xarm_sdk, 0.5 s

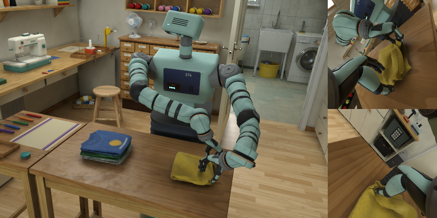R 427 213 23, 0 -15 -99, 3 99 -15, 1, tips 11 28 105, 14 41 105, 4 43 106. L 572 215 52, -1 -25 -97, 68 71 -19, 46, tips 13 -10 104, 18 -68 105, 3 -69 105. Base. Camera 1459 247 689, -89 -22 -40, -26 96 5
right.set_servo_cartesian([427.2, 212.8, 23.2, -171.2, 0.0, 178.4])
right.set_gripper_position(13)
right.move_thumb(10.8, 27.8, 105.1)
right.move_index(14.5, 40.7, 104.7)
right.move_middle(3.6, 42.6, 105.9)
left.set_servo_cartesian([571.9, 214.6, 52.5, -168.8, 9.6, 138.1])
left.set_gripper_position(484)
left.move_thumb(12.9, -10.0, 104.3)
left.move_index(17.6, -68.4, 104.9)
left.move_middle(3.3, -68.6, 104.9)
base.move(0.0, 0.0, 0.0)

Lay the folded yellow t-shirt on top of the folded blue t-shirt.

right.set_servo_cartesian([427.2, 212.7, 22.9, -171.2, -0.1, 178.4])
right.set_gripper_position(0)
right.move_thumb(14.1, 45.7, 99.1)
right.move_index(16.0, 30.4, 100.8)
right.move_middle(3.4, 37.3, 102.6)
left.set_servo_cartesian([568.2, 215.2, 28.9, -168.1, 9.8, 138.2])
left.move_thumb(13.0, -10.3, 104.1)
left.move_index(17.7, -68.8, 104.7)
left.move_middle(3.4, -68.2, 104.8)
